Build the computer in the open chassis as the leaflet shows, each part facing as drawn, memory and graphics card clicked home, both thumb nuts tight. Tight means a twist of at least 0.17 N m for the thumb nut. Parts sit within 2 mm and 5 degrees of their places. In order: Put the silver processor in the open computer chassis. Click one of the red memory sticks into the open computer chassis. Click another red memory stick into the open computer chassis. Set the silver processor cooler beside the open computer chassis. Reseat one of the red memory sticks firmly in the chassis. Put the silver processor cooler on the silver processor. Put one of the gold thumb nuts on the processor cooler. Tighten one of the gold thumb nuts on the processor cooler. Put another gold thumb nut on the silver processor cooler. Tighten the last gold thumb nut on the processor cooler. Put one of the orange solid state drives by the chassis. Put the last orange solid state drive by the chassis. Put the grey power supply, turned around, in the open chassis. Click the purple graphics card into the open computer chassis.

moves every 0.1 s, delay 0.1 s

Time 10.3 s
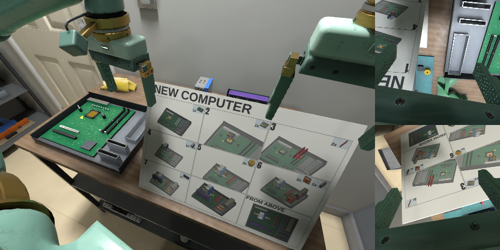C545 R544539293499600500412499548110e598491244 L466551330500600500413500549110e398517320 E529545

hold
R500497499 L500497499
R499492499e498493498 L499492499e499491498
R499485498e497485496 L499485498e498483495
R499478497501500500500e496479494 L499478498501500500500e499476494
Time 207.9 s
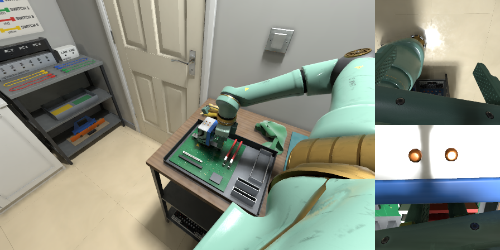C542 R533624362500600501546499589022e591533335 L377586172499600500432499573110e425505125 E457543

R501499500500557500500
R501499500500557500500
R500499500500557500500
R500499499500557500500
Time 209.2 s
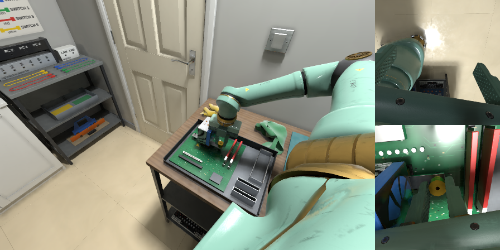C542 R534624362501600500587499450022e592534335 L377586172499600500432499573110e425505125 E457543

R499498500500553500500
R499498500500553500500
R499499500500552500500
R499498500500551500500
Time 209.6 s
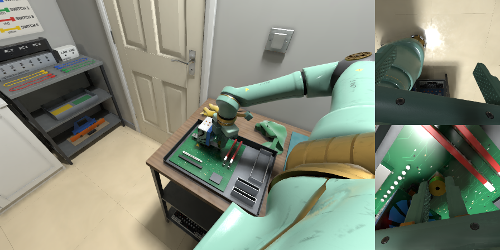C542 R535624361501600499528499404022e592534335 L377586172499600500432499573110e425505125 E457543

R500498500500548500500
R500498501500531500500
R500498501500512500500
hold
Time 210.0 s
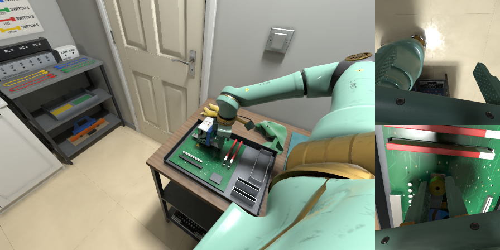C542 R535624361500600499474499403022e592535335 L377586172499600500432499573110e425505125 E457543

hold
R499498501501500500515
R499498501501500500507
hold
hold
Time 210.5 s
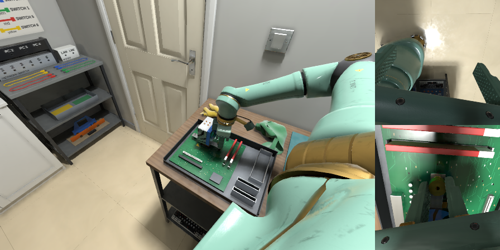C542 R535624361501600499473500404022e592535335 L377586172499600500432499573110e425505125 E457543

R500498501500499501500
R500499500
hold
hold
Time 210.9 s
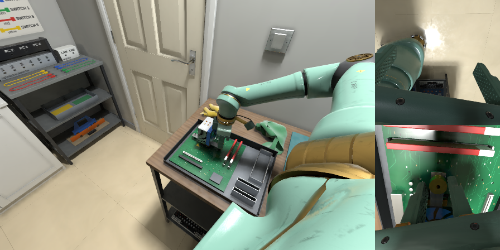C542 R535624361500600499473499404029e592535334 L377586172499600500432499573110e425505125 E457543

hold
R501500500500477500500
R501500500500455500500
R500499500500445500500
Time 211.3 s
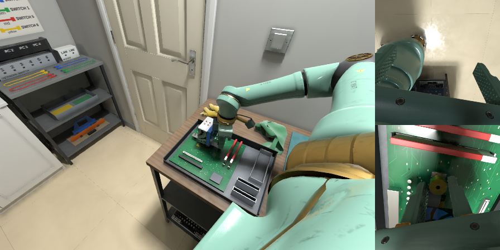C542 R535624361500600499495499400029e592535334 L377586172499600500432499573110e425505125 E457543

R500499499500445500500
R500500499501444500500e500499499
R500500499501444500500
R500500500500444500500e499499499
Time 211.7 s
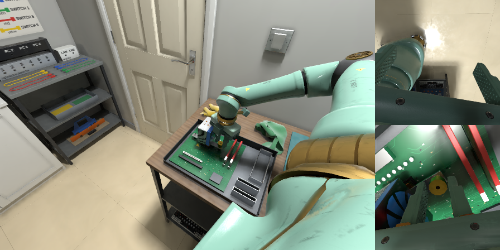C542 R535624362500600500568500426029e592534335 L377586172499600500432499573110e425505125 E457543

R500499500500444500500
R500500500500444499500
R500500500500445500500
R500500500500445500500e500498499
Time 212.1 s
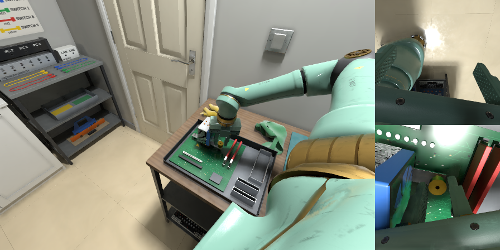C542 R534624362501600500600499498029e591533335 L376586172499600500432499573110e425505125 E457543

R500500500500444500500
R500500500500443500500
R500499500500445500500e499497501
R500499499500445500500
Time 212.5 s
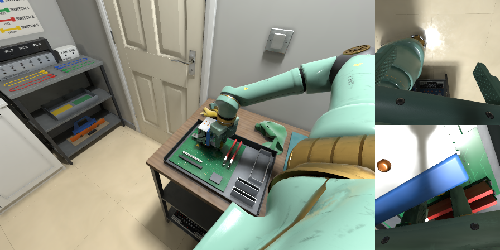C542 R533624362500600501570499571029e590532336 L377586172499600500432499573110e425505125 E457543

R500499499500444500500
R500499500500444500500
R500500500500444500500e496493502
R500500500500445500500
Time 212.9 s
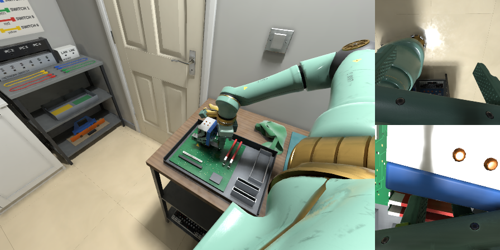C542 R533624362500600501497499600029e589529336 L377586172499600500432499573110e425505125 E457543

R500500500500444500500
R501499500500445500500
R501499500500445500500e495492502
R500499500500444500500
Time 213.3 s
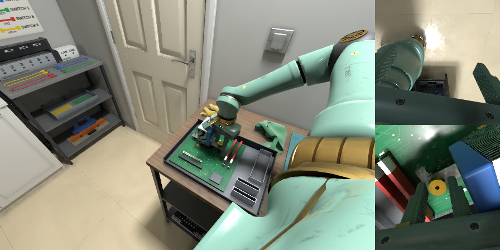C542 R533624361499600501426499567029e587525338 L377586172499600500432499573110e425505125 E457543

R500500500500444500500
R500500500500445499500
R500499500500445499500
R500499500499445500500
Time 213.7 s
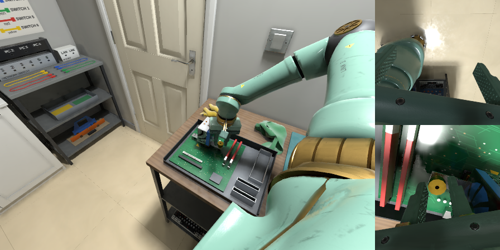C542 R533624361500600500400500493029e583521339 L376586172499600500432499573110e425505125 E457543

R501500500499449500500e496494501
R501500500500467500500
hold
R500499500500498500500
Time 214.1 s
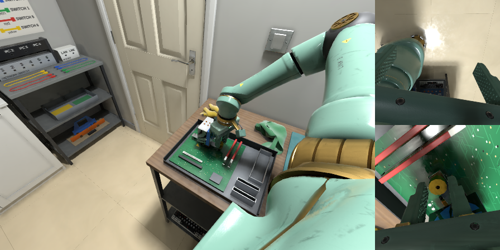C542 R534624361500600500421499438029e581518340 L377586172499600500432499573110e425505125 E457543

hold
hold
R500500500500500500471
hold
hold
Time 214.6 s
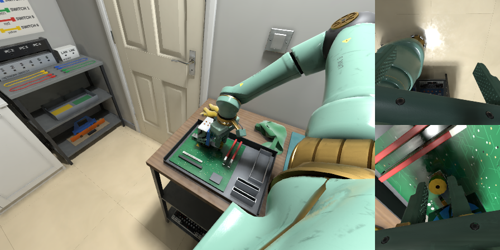C542 R534624361500600499422499438023e581518340 L376586172499600500432499573110e425505125 E457543

hold
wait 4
R500500500500523500500
R500500500500546500500
R500500499500557500500
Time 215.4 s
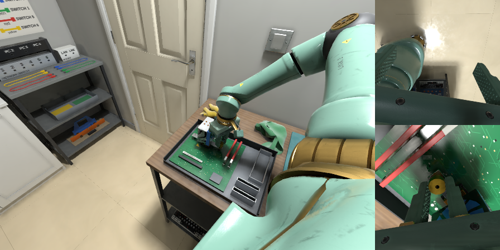C542 R534624361500600500410500456022e581518340 L377586172499600500432499573110e425505125 E457543

R500500499500558500500
R500500499500558500500
R499500499500558500500e511512496
R499500499500557500500
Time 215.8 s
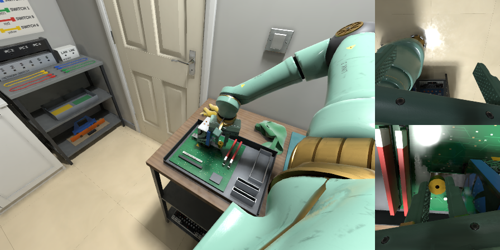C542 R533624361500600500411500546022e585523338 L377586172499600500432499573110e425505125 E457543

R499500500500557501500
R499500500500557501500
R499500500501557501500
R499500500501558500500
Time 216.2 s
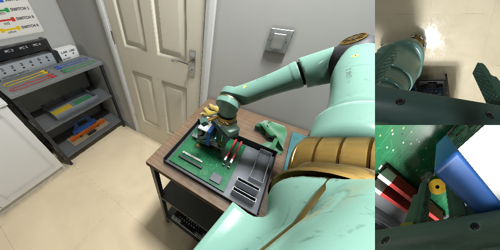C542 R533624362500600500474500596022e588527337 L377586172499600500432499573110e425505125 E457543

R499500500500557500500
R499500500500557501500
R499500500501557501500
R498500501501557501500
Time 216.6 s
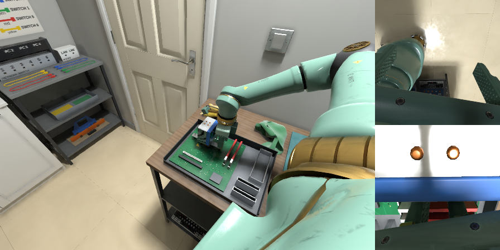C542 R533624362501600500545499589022e590530336 L377586172499600500432499573110e425505125 E457543

R498500501500557500500
R499500501500558500500
R499500501501558501500
R499500501501557501500
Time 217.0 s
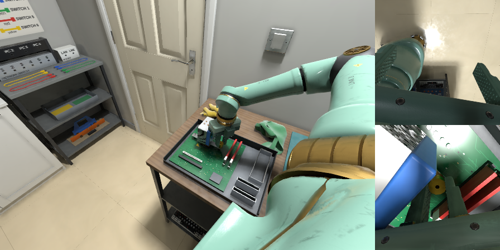C542 R534624362501600500596499527022e590532336 L377586172499600500432499573110e425505125 E457543

R499500501501553500500
R499500501500534500500
hold
R500500501500502500500
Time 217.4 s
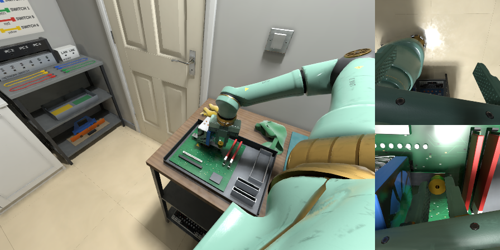C542 R534624362501600500594499467022e591533335 L377586172499600500432499573110e425505126 E457543

hold
hold
R500500501500519500500
R500500501500539500500
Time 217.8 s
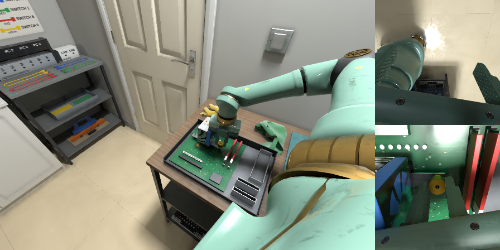C542 R534624362501600500593499464022e591533335 L377586172499600500432499573110e425505126 E457543

R500499501501549500500
R500499501501549500500
R500499501500550500500
R500499501500550500500
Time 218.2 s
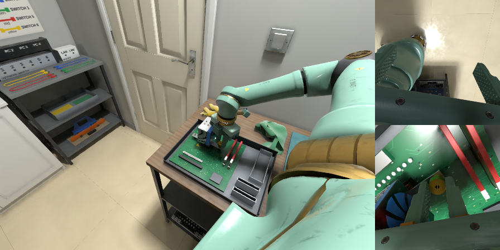C542 R535624362501600500548499413022e592534335 L377586172499600500432499573110e425505125 E457543

R500499500500551500500
R500499500500547500500
R500499500500530500500
hold
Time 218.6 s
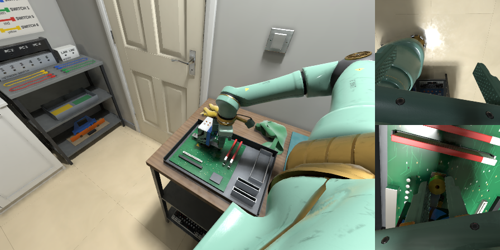C542 R534624361500600499483499402022e592534335 L377586172499600500432499573110e425505125 E457543

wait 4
R500498500
hold
hold
R500498500501500500514
R500498500501500500507
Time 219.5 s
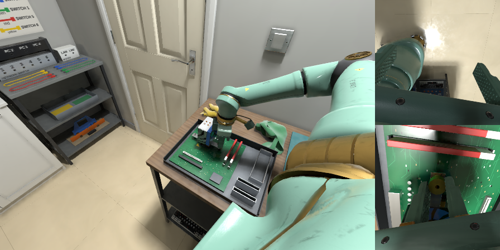C542 R534624361500600499478499402022e592534335 L377586172499600500432499573110e425505125 E457543

R500498500500500500500
hold
hold
hold
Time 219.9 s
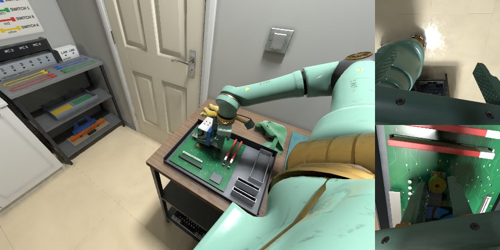C542 R534623361500600500478500402029e592534335 L377586172499600500432499573110e425505125 E457543

R500500499
R500500499500496500500
R500500500500478500500
R501500500500458500500e501501498
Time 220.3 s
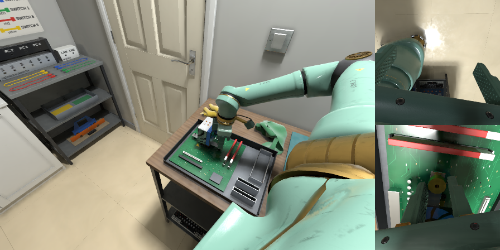C542 R534623361500600500484500401029e592534335 L377586172499600500432499573110e425505125 E457543

R500500500500447500500
R500500500500445500500
R500500500500444500500e500500499
R500500500500445500500
